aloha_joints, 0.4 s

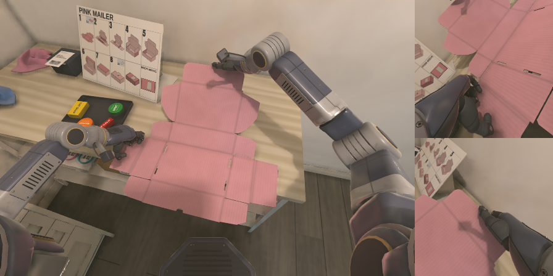R joints 25 67 -63 76 47 -67 35, 641 -71 154, 5 20 -98, 98 17 9, 0, tips 64 95 79, 23 80 105, 5 84 111, -13 78 106, -32 69 91. L joints 82 57 -96 97 71 -54 -25, 460 273 2, 1 0 -100, -79 61 -1, 34, tips 15 -13 109, 15 -79 110, 6 -44 74, -10 -40 66, -21 -39 60. Torso joints 585. Base. Head 0 55. Camera 102 -1 595, 57 0 -82, 0 -100 0
[1.425, 0.994, -1.682, 1.701, 1.233, -0.939, -0.429, 0.35, 0.015, -0.013, 0.109, 0.015, -0.079, 0.110, 0.006, -0.044, 0.074, -0.010, -0.040, 0.066, -0.021, -0.039, 0.060, 0.440, 1.174, -1.103, 1.330, 0.815, -1.171, 0.607, 0.00, 0.064, 0.095, 0.079, 0.023, 0.080, 0.105, 0.005, 0.084, 0.111, -0.013, 0.078, 0.106, -0.032, 0.069, 0.091, 0.585, 0.000, 0.000, 0.000, 0.003, 0.966]

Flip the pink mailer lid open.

[1.423, 0.978, -1.697, 1.674, 1.229, -0.928, -0.449, 0.35, 0.017, -0.015, 0.112, 0.014, -0.083, 0.113, 0.006, -0.043, 0.074, -0.010, -0.041, 0.066, -0.021, -0.040, 0.060, 0.519, 1.203, -1.034, 1.596, 0.942, -1.314, 0.618, 0.00, 0.064, 0.095, 0.080, 0.024, 0.079, 0.104, 0.005, 0.084, 0.111, -0.013, 0.078, 0.106, -0.032, 0.069, 0.091, 0.584, 0.000, 0.000, 0.000, 0.003, 0.966]
